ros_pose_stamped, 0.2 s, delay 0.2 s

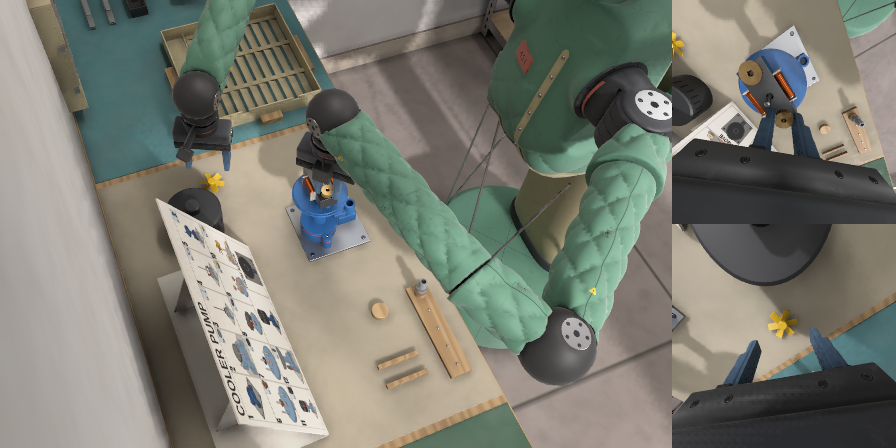R 871 -56 74, 0 0 -100, 92 -38 0, 68. L 686 159 190, 0 0 -100, -74 67 0, 23. Base. Camera 987 878 1306, -22 -49 -85, -94 34 5
right_pose: {position: {x: 0.8708, y: -0.0562, z: 0.0743}, orientation: {x: 0.832, y: 0.555, z: 0.000, w: 0.002}}
right_gripper: {position: 0.0680}
left_pose: {position: {x: 0.6860, y: 0.1594, z: 0.1903}, orientation: {x: 0.406, y: -0.914, z: 0.001, w: 0.000}}
left_gripper: {position: 0.0235}
base: {forward: 0.0000, left: 0.0000, turn_left: 0.000}

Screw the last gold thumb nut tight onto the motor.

right_pose: {position: {x: 0.8710, y: -0.0560, z: 0.0746}, orientation: {x: 0.832, y: 0.555, z: 0.000, w: 0.002}}
left_pose: {position: {x: 0.6872, y: 0.1611, z: 0.1898}, orientation: {x: -0.035, y: -0.999, z: -0.003, w: -0.001}}
left_gripper: {position: 0.0154}
